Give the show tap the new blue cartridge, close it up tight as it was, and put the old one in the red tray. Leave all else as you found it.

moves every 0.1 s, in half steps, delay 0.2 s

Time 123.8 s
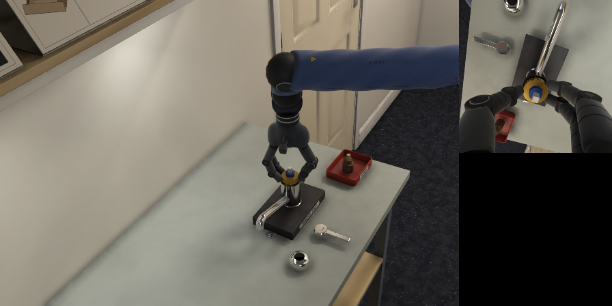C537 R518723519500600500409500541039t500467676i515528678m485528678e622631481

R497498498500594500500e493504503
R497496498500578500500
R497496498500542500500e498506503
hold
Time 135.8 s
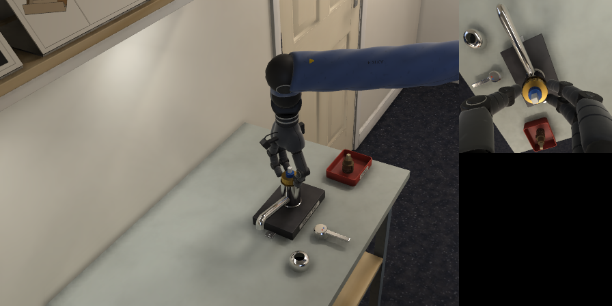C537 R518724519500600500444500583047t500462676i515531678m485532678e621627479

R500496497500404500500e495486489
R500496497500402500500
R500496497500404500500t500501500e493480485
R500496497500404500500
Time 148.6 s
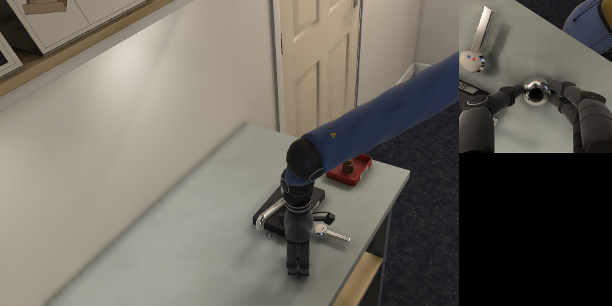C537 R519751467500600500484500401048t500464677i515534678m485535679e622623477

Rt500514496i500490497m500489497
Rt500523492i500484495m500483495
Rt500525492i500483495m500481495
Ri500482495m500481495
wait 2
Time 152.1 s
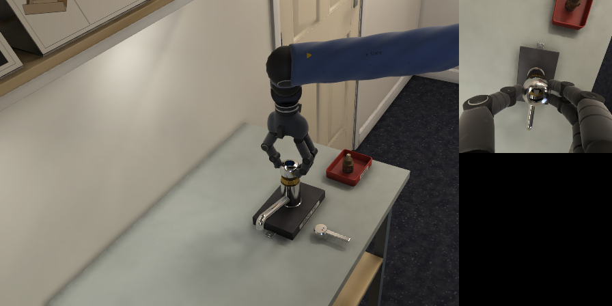C537 R518716519500600499587500451045t500465676i515533678m485534678e617612468

R500502497
R501506496
R499508494
R499506494
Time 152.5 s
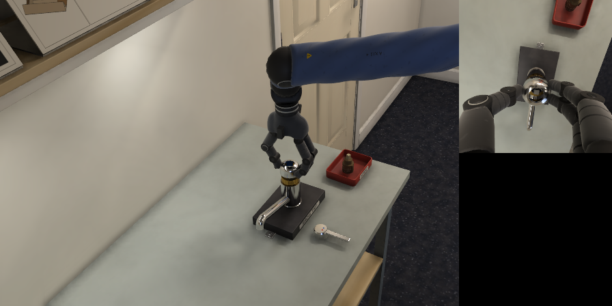C537 R518716519500600500587500451045t500465676i515533678m485534678e617612468

R500506497
R500506497
R500508497
R500508497
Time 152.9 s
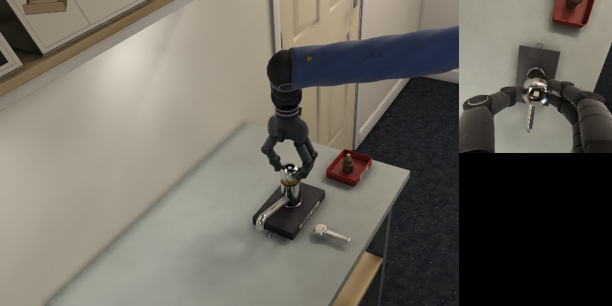C537 R518719519500600499587500451045t500465676i515533678m485534678e618613469

R500506497
R501506496
R499506494
R498508496
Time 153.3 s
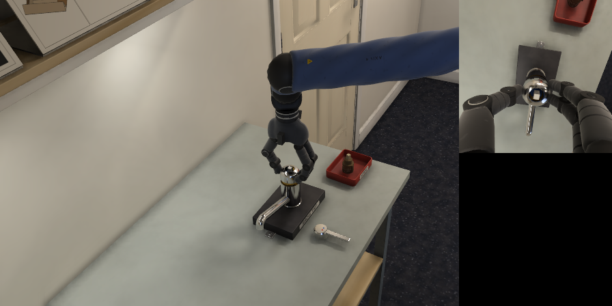C537 R518721519500600500587500451045t500465676i515533678m485534678e618614470

R500508497
R500508497
R500506497
R500506497
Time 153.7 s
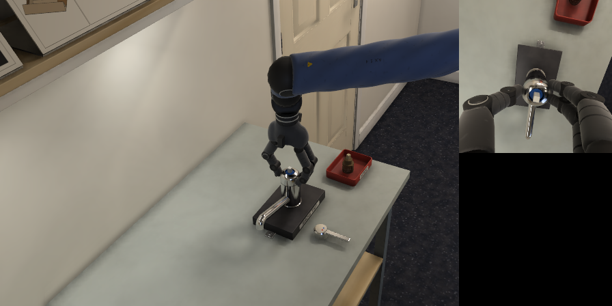C537 R518723519500600500587500451045t500466676i515533678m485534678e618615471

R500508497
hold
hold
R500500497
R500496497
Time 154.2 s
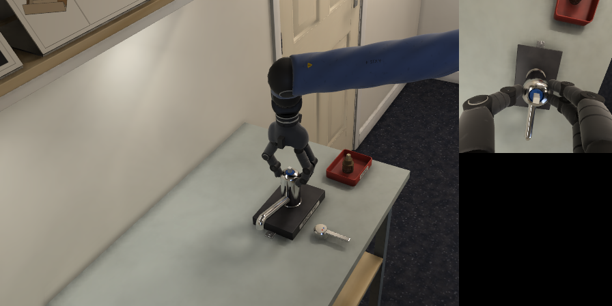C537 R518724519500600500587500451045t500465676i515532678m485533678e618616471

R498494496
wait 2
Rt500512497i500491498m500490498
R500498497t500501500i500499500m500499500
R500496497t500499500i500501500m500501500
Rt500497500i500503500m500503500
R498492496t500497500i500503500m500503500
R500486497t500492500i500508500m500508500
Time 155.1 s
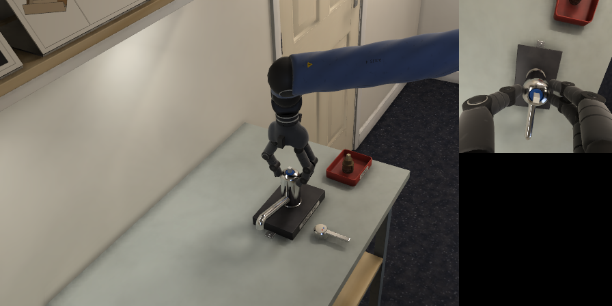C537 R518723519500600499587500451049t500463677i515534678m485535678e618615471

R501470496i500508500
R501456496t500495500i500506500
R500446497500498500500m500502500
R500448497500496500500
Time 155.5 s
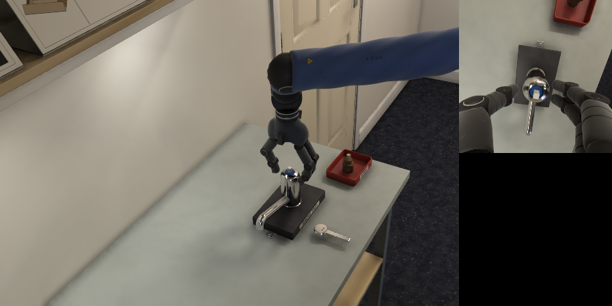C537 R518719519499600499587500451063t500456677i515542678m485542678e618614470

R505464489500488500500e495480482
R512480479500478500500e506482485
R517492468500470500500
R521502463500466500500
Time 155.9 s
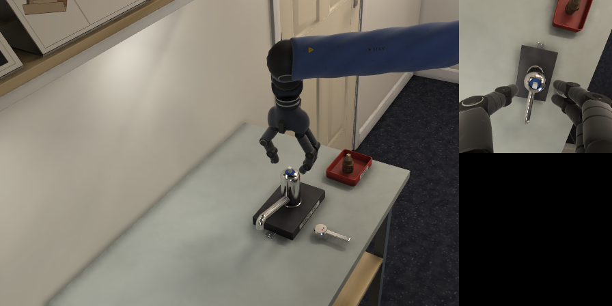C537 R518711518499600499590500457065t500456677i515543678m485543678e618609466

R522510462500464500500
R520514460498464499500
R519518462498464499500e529518515
R520518465500464500500e533526523
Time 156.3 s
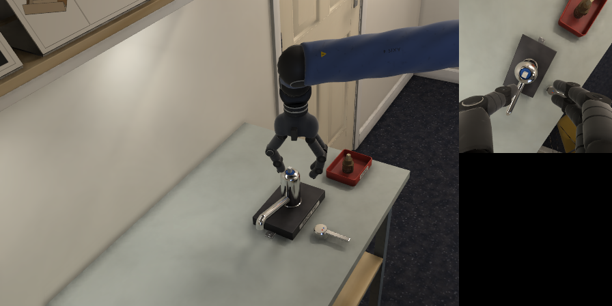C537 R523712510500600500598500482065t500456677i515543678m485543678e624606463

R521522466500464500500
R520522465500464500500
R517524465500464500500
R515526469500462500500e522522518
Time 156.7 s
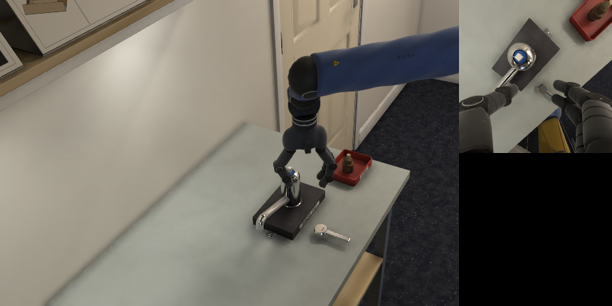C537 R528717503500600500599500510065t500456677i515543678m485543678e631609465

R515528471498462499500e522534528
R517532473498464499500
R516534474500466500500
R513532475500464500500
